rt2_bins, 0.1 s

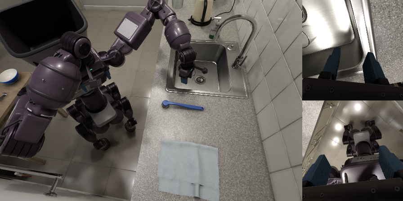R 456 52 1264, 0 0 -100, 0 -100 0, 94. L 524 526 987, 9 4 -100, 32 -95 -1, 46. Camera 937 12 1749, -46 28 -84, 59 81 -6

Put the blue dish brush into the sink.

0 128 128 128 128 128 128 0 138 112 129 129 128 142 130
